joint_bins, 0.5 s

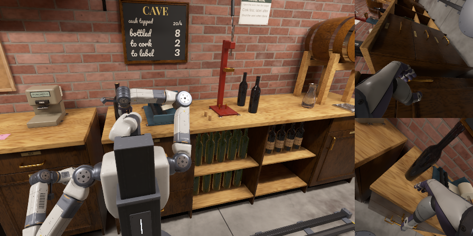R joints 141 14 -81 101 -74 99 -90, 364 42 1007, 0 0 -100, 100 0 0, 96, tips 15 -12 123, 21 106 124, 4 106 125, -13 107 122, -28 104 102. L joints -38 33 61 140 101 -80 -82, 309 361 677, 60 3 -80, -23 96 -14, 43, tips 15 -18 124, 21 -76 125, 4 -76 125, -12 -77 122, -27 -78 110. Torso joints 380. Base. Camera -723 4 1480, 89 -24 -39, -25 -97 1

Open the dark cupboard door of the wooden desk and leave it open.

128 128 128 128 128 128 128 255 128 128 128 128 128 128 128 128 128 128 128 128 128 128 128 144 132 83 120 112 137 64 115 128 128 128 128 128 128 128 128 128 128 128 128 128 128 128 128 128 128 128
